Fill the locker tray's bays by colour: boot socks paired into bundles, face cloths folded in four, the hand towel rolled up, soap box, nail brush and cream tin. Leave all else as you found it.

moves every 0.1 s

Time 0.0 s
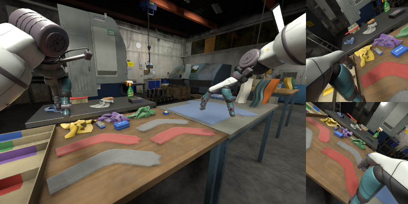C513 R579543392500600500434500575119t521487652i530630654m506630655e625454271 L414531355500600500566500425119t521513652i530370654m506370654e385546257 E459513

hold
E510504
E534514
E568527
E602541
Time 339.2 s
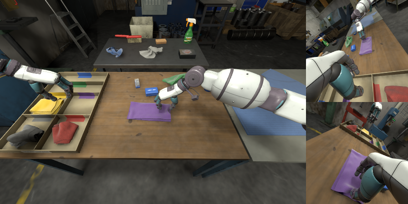C550 R518638354500600500401500514044t521526653i530590655m505590655e637575291 L387604346500600500409500459041t521473654i530411655m506411655e327542233 E500550

R499506500500499500500i500501500m500501500
R498510500500498500500
R498513500500498500500
R497515501500498500500
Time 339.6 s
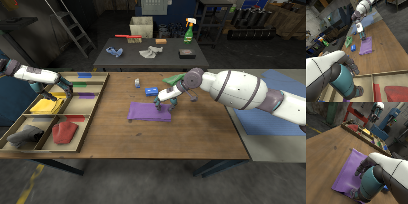C550 R517641354500600500401500512045t521525653i530591655m505591655e636577291 L387604346500600500409500459041t521473654i530411655m506411655e327542233 E500550

R497514501
R498511500500499500500
R499508500500499500500e498500502
R500504500
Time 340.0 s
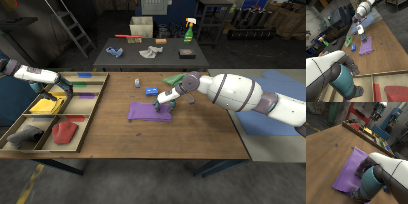C550 R517646355500600500401500510045t521525653i530591655m505591655e635579292 L387604346500600500409500459041t521473654i530411655m506411655e327542233 E500550

hold
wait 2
Ri500500499m501501500
R500502500
R500503500
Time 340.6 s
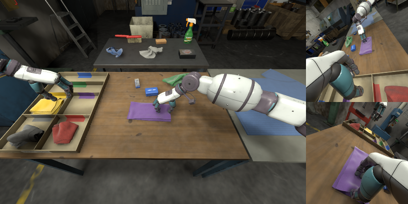C550 R517646355500600500401500510045t521525653i530591654m506591654e635579292 L387604346500600500409500459041t521473654i530411655m506411655e327542233 E500550

R500503500i500501500
R501503500t501499500
Rm500501500
R500503500
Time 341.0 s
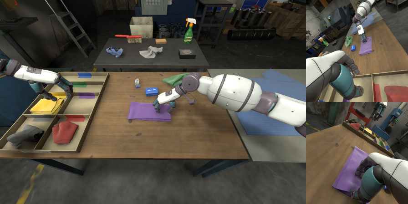C550 R517647355500600500401500510046t521525653i530591654m506591654e635579292 L387604346500600500409500459041t521473654i530411655m506411655e327542233 E500550

R500504500i500500501
hold
hold
Rm499501501
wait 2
Rm500501501
Rt500501500i500498500m500499501
Rt500503500i500497500
Rt501511498i500493498m500497499
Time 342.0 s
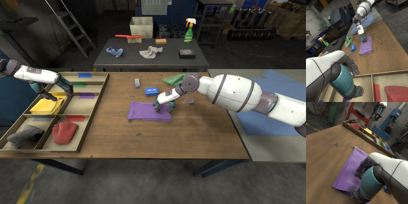C550 R516647355499600500401499510043t521526653i530589655m506590655e635579292 L387604346500600500409500459041t521473654i530411655m506411655e327542233 E500550

Rt501517497i500488498m500495499
R501504500t501519496i500487497m500494498
Rt502519495i500486497m500493498
Rt501515496i500488497m500493499
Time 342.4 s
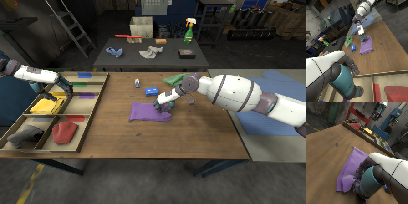C550 R516647355499600500401499510012t523547649i530577652m506582652e635579292 L387604346500600500409500459041t521473654i530411655m506411655e327542233 E500550

R501503500i500490498m500494500
R501504500t500507498
Rt500503500i500493499
Rt500502500i500495499m500498500
Rt500502500
Rt500505499i500493498m500497500
Rt501513496i500488497m501494499
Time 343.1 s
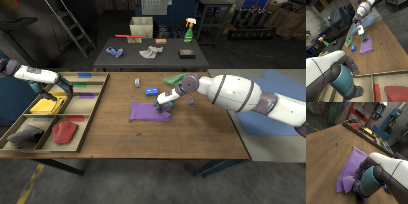C550 R516647355499600500401499510009t523547650i530576653m506578653e635579292 L387604346500600501409500459041t521473654i530411655m506411655e327542233 E500550

R501504500t501515495i499486496m501493499
Rt501516494i499485495m500493498
Rt501517494i499485495
Ri500484495m500494498
hold
R502504501t502518493m501493498
Ri500483494
Rm500493498
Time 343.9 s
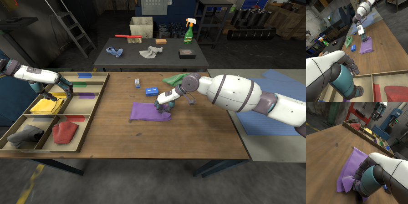C550 R516647355500600500401500510005t523548651i530574654m506574653e635579292 L387604346500600501409500459041t521473654i530411655m506411655e327542233 E500550

R501504501
Rt501519493
Rm500493497
Ri499483494
Rt501520493
hold
R500500501m501493497
R500498501500500498500i499482493m501492497
R498495501500499496500
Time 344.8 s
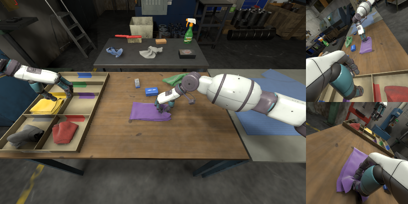C550 R516646355501600500401501510005t523548651i530574654m506574653e634579292 L387604346500600500409500459041t521473654i530411655m506411655e327542233 E500550

R497490501500499495500
R494486501499500495500t502521491
R492485500499500494500
R490487500499499493500
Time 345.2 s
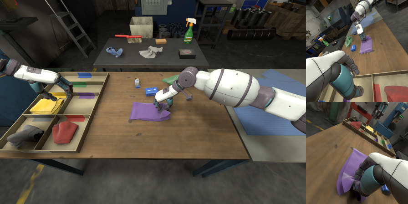C550 R515642355508600499401508510005t523548651i530573654m506573653e631576297 L387604346500600500409500459041t521473654i530411655m506411655e327542233 E500550

R489488501500499492500
R487489501499499492500
R486489501499499491500
R486491501499499492500
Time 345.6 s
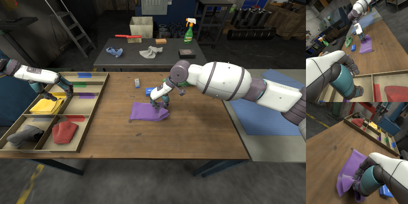C550 R510637355519598498402519508004t523548651i530573654m506573653e625573304 L387604346500600500409500459041t521473654i530411655m506411655e327542233 E500550

R488493501500500494500
R492497500500500496500i499482494
hold
hold
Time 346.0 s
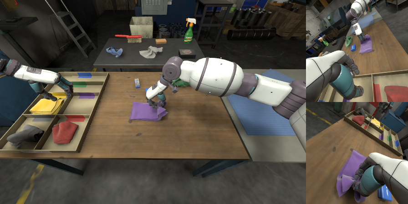C550 R507635355525597498404525508004t523547652i529572654m506572653e620571309 L387604346500600500409500459041t521473654i530411655m506411655e327542233 E500550

Rt502523491i500482493m500493497
hold
Rm500493498
hold
R499500501t502524491
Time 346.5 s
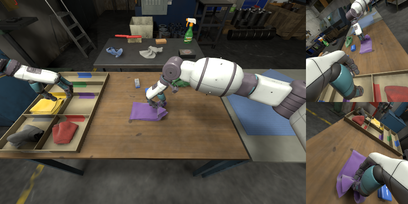C550 R507635355525597498403525508004t523547652i529572654m505571653e620571308 L387604346500600500409500459041t521473654i530411655m506411655e327542233 E500550

R496497501500500497500i500482493m501493497
R492494502499500494500e486490513
R487491502499500490500i500481493m501492497
R484490502499501487500
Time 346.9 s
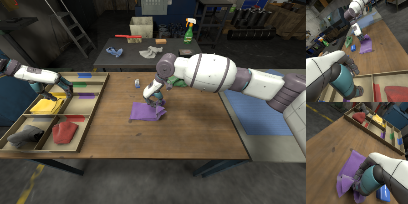C550 R504633356534594497406534507004t523547652i529571654m506571654e615568313 L386604346500600500409500459041t521473654i530411655m506411655e327542233 E500550

R483491502499501486500t502525490
R484493503499501486500
R484497502499501485500
R484499501499501485500
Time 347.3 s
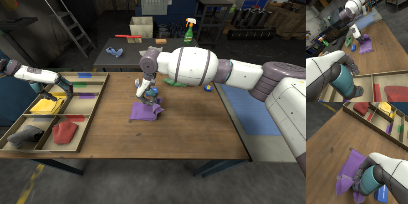C550 R498630357552585495415552508004t522546653i529570654m506570653e600564322 L387604346500600500409500459041t521473654i530411655m506411655e327542233 E500550

R484501501499501485500i500482493
R485501501499501486500
R485501501498501486500i500482493m500493497e459490515
R486501502498501486500
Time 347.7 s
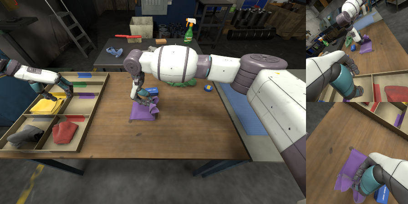C550 R493630357568573491427568508003t522546653i529570654m506570653e584560329 L387604346500600500409500459041t521473654i530411655m506411655e327542233 E500550

R485502503499501485500t502527489m500493497
R485504503499501485500
R483504502499500486500
R483506501498500486500m501493497
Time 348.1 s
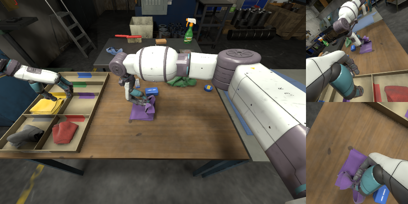C550 R488631358581558489443582507003t522546653i529569654m506569653e567558333 L387604346500600500409500459041t521473654i530411655m506411655e327542233 E500550

R483509501498500486500
R483512502499500486500i500483493
R483513502499499488500
R484512501499499490500
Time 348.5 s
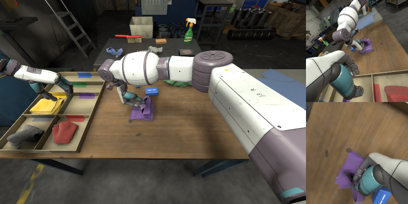C550 R482635359590542487458591505003t523545653i530569654m506569653e548560334 L387604346500600500409500459041t521473654i530411655m506411655e327542233 E500550

R486511500500498497500
R488510499501497503500e492502499
R491509498501497506500t502528489i499483493e500501500
R494508498501498505500
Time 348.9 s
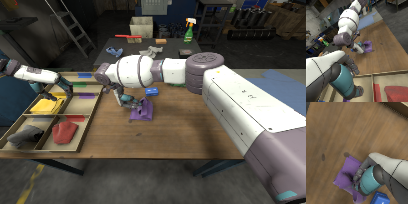C550 R477639359589544490456590504003t523545653i529569654m506569653e542562333 L387604346500600500409500459041t521473654i530411655m506411655e327542233 E500550

R497505499
hold
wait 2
R500500500
Rt502526490i500484494
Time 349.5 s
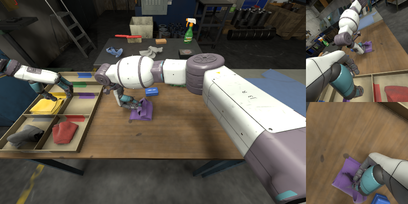C550 R476640359589546491455589505003t523545653i529569654m506569653e543562333 L387604346500600500409500459041t521473654i530411655m506411655e327542233 E500550

R500499500t500516495i500491497m500497499
R501498499t499501499i500502500m500503501
R502496500t499496500i500506500m500506501
R502496500t499498500i501504500m500505501
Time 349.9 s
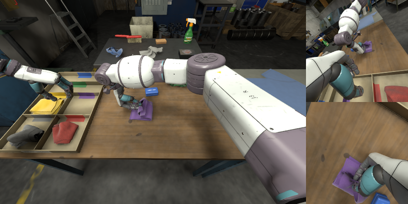C550 R477639359589546491455589505010t522543653i529573654m506573654e543562333 L387604346500600500409500459041t521473654i530411655m506411655e327542233 E500550

R502495500t499494500i501507500m500507500
R502495499t500497500i500503500m500503500
R502494500t500495500i500505500m500504500
R502495500t500498500i500501500m500501500
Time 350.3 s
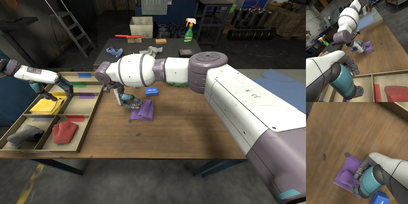C550 R478637358589546491455589505020t521538653i530579654m506578654e545561333 L387604346500600500409500459041t521473654i530411655m506411655e327542233 E500550

R502496500t500495500i500504500m500504500
R502498499t500493500i500507500m500507500
Rt500493500m500507500
hold
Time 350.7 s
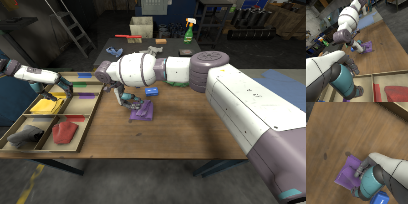C550 R478636358589546491455589505034t521531653i530585654m506585654e545561333 L387604346500600500409500459041t521473654i530411655m506411655e327542233 E500550

hold
hold
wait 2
R500495501500501503500t500499500i500502500m500501500
R500489501501503506500
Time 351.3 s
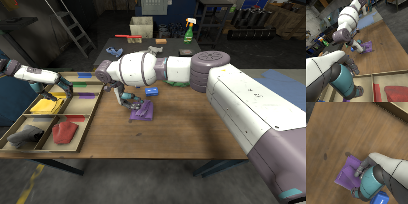C550 R478635358587548490453588505037t521530653i530587654m506587654e546561333 L387604346500600500409500459041t521473654i530411655m506411655e327542233 E500550

R501483502502506511500t500496500i500504500m500504500
R502481501502508514500t500498500i500501500m500502500
R503480502503509515500t500495500i500504500m500504500
R503483501503509515500t500498500i500501500m500501500e536496499
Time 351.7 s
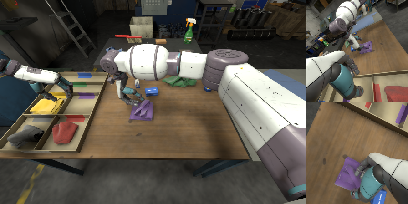C550 R478628359575564484438577514044t521526653i530590654m506590654e558559334 L387604346500600501409500459041t521473654i530411655m506411655e327542233 E500550

R503489501504510514500t500496500i500504500m500504500
R503494502505511512500t500499500i500501500m500501500
R503498501506512510500t501497500i500503500m500503500
R505499501506513509500t501498500i500501500m500501500
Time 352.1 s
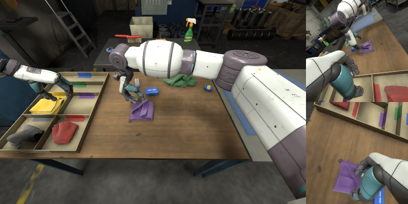C550 R478626359561576479430565530049t521523653i530593654m506593654e570559332 L387604346500600501409500459041t521473654i530411655m506411655e327542233 E500550

R507500500507513509500t500497500i500502500m500502500
R510499500507513509500
R511499500507513509500i500502500m500502500
R513500500507514509500t500499500
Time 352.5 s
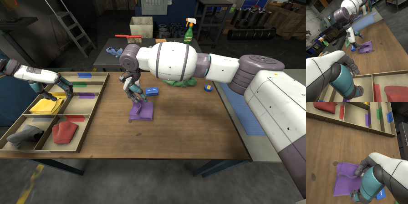C550 R482626359547585477430552549053t521521653i530595654m506595654e583561329 L387604346500600501409500459041t521473654i530411655m506411655e327542233 E500550

R513500500508514509500t500499500e534503489
R515500500508513509500i500501500m500501500
R515500499507513509500t500499500
R516501499507513509500t500498500i500501500m500501500
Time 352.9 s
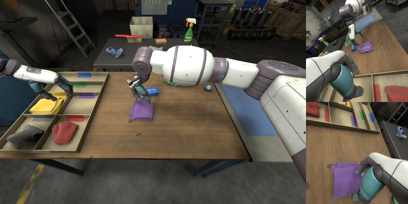C550 R487626359531593479435537567055t521520653i530596654m506596655e596563324 L387604346500600501409500459041t521473654i530411655m506411655e327542233 E500550

R515501499507513508500m500501500
R515500500507513508500i500501500m500501500
R514500499507513509500m500501500
R515501499508513509500t500499500i500502500m500501500
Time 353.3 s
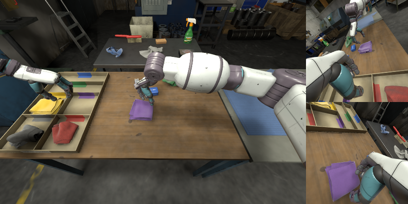C550 R492626359516597484446522581058t521519653i530597654m506597655e608567317 L387604346500600501409500459041t521473654i530411655m506411655e327542233 E500550

R514501498508513509500
R514501498507514508500
R512503499506514506500e517508486
R512506499506515504500e511508489
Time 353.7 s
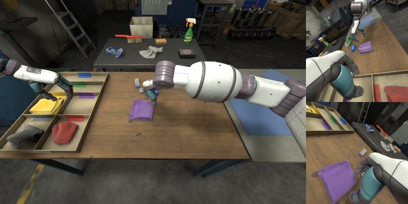C550 R497627359504600492461509592059t521518653i530598654m506598655e617572310 L386604346500600501409500459041t521473654i530411655m506411655e327542233 E500550

R512511499505516502500e507511491
R511517498504517502500e503516492
R510519500504517501500
R509519499504516500500
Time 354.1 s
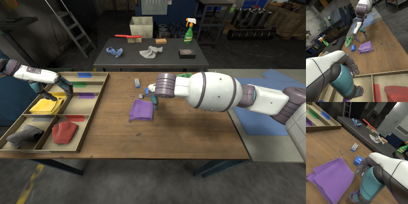C550 R501633358500600498484502599059t521518653i530598654m506598655e619577307 L387604346500600500409500459041t521473654i530411655m506411655e327542233 E500550

R505517500503512500500
R500516500502507500500
R497516500
R496515500
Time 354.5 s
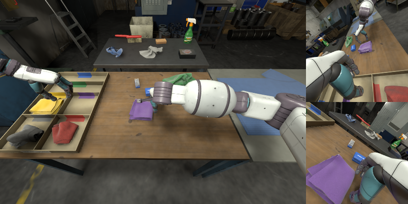C550 R501640358500600500493500600059t521518653i530598654m506598655e617583306 L387604346500600500409500459041t521473654i530411655m506411655e327542233 E500550

R496513500
R497510500e496502501
hold
hold
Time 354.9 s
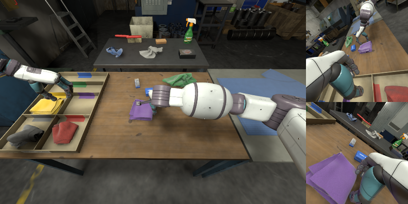C550 R500643359500600500492500600059t521518653i530598654m506598655e616584306 L387604346500600500409500459041t521473654i530411655m506411655e327542233 E500550

R500500500
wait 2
R497501500
R494501499
R490501499
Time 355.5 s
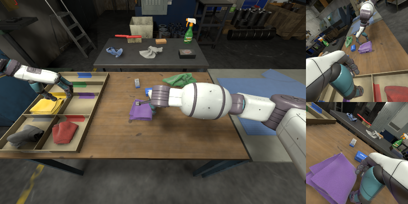C550 R499644358500600500492500600059t521518653i530598654m506598655e615585306 L387604346500600500409500459041t521473654i530411655m506411655e327542233 E500550

R487501499
R485501499
R486501499
R485500500i499500500
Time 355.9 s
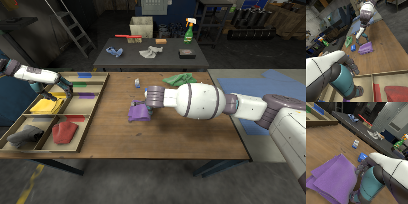C550 R494644358500600500492500600059t521518653i530598654m506598655e610587308 L387604346500600500409500459041t521473654i530411655m506411655e327542233 E500550

R486500500e487501508
R485500499e486500508
R485500498
R485500499i500499500
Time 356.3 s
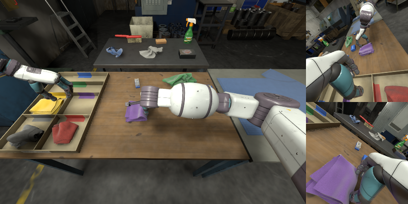C550 R488644358500600500492500600059t521518653i529598654m506598655e605587311 L387604346500600500409500459041t521473654i530411655m506411655e327542233 E500550

R485501500
R486500501
R486500501i501500501
R485500500
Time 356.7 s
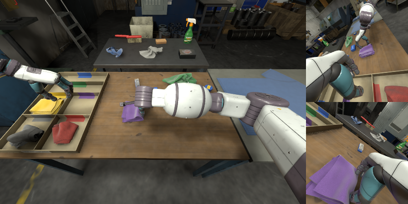C550 R482644358500600500492500600059t521518653i529597655m506598655e599589313 L387604346500600500409500459041t521473654i530411655m506411655e327542233 E500550

R485501500e486500506
R485501500
R486500501
R486501500i500501499
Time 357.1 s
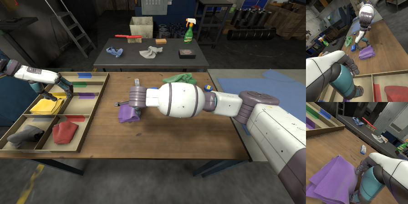C550 R476644358500600500492500600059t521518653i530597655m506598655e594589316 L387604346500600500409500459041t521473654i530411655m506411655e327542233 E500550

R486500500
R486500501
R485500500
R485500500e486500506
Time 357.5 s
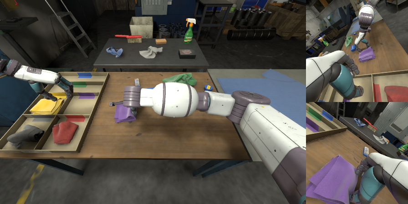C550 R470644358500600500492500600059t521518653i530598654m506598655e588591317 L387604346500600500409500459041t521473654i530411655m506411655e327542233 E500550

R485501500e486499506
R487501501
R491501501
hold
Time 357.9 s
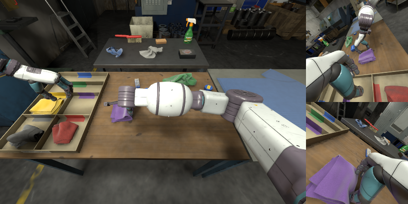C550 R465644358500600500492500600059t521518653i530598654m506598655e583590319 L387604346500600500409500459041t521473654i530411655m506411655e327542233 E500550

hold
hold
Ri499501501
R500500500
R500496500 L500500500
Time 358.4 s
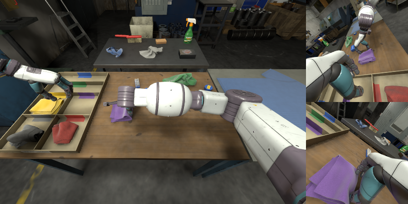C550 R465644359500600500492500600059t521518653i529599655m506598655e583590319 L387604346500600500409500459041t521473654i530411655m506411655e327542233 E500550

R501491500
R502485500
R503481500i501499499
R505478501
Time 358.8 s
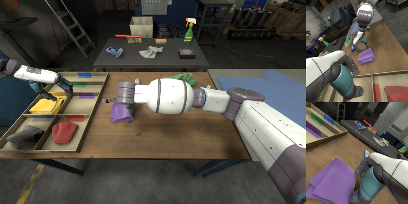C550 R466638358500600500492500600059t521518653i530598655m506598655e584589320 L387604346500600500409500459041t521473654i530411655m506411655e327542233 E500550

R507479501e506487504 L501501501
R509480501500499500500 L501501502500501500500
R513481502500497500500 L502501502499503500500
R520480505500496499500 L505502502499505500500
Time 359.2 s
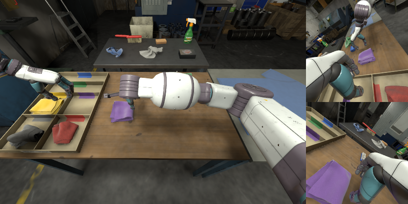C550 R471630359500600500490500599059t521518653i530598654m506598655e588584321 L387604347500600500408500461041t521473654i530411655m506411655e327542234 E500550

R528478508500496500500 L509503502500507500500
R537477510499496500500e538480492 L513504502500507500500
R545478513499495500500e545479488 L516505502500507500500
R549479517500495500500e547478484 L518506502500507500500
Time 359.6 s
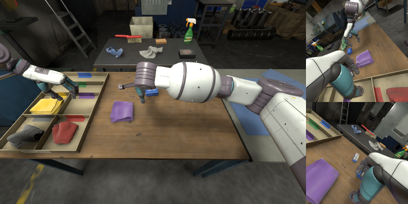C550 R486621364500600500483500599059t521518653i530598654m506598655e602577317 L392606348500600500404500471041t521473654i530411655m506411655e328544239 E500550

R550484519499495500500e546482481 L520507502500508500500
R549485521500495500500e543482480 L523506503500508500500
R547488521500496500500e539485479 L525507503499507500500
R543492518500496500500e534488479 L525506502499506500500
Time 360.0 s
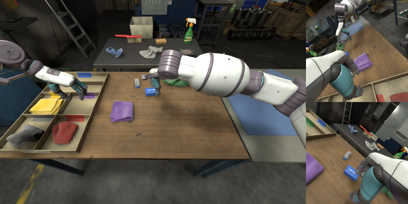C550 R505615371500600501477500597059t521518653i530598654m506598655e620570309 L402609348500600500402500481041t521473654i530411655m506411655e330547245 E500550

R540494516500496500500t500502500i500499500m500499500e530489479 L525506501500506500500
R539498515499496500500t500503500i500498500e527491480 L528508502500505500500
R538497517500496500500t501507500i500496500m500498500e525491481 L531509504500504500500
R538497520500496500500t500502500i500498500m500498500 L535510504500504500500
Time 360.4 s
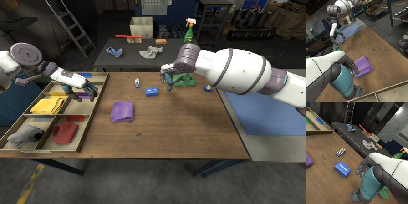C550 R521614378501600500471500596053t522523653i530595654m506596655e631566302 L413612350500600500401500487041t521473654i530411655m506411655e332551253 E500550

R537495521500496501500t500504500i500497500m500498500 L537510504500504500500t500501500i500499500m500499500
R537494521500496501500t500499500i500499500 L541511505500504500500
R537494521500496500500t500502500 L543514507500504500500
R537496520500496500500t500507499i500496500m500497500e515490487 L545516507500505499500e516513531
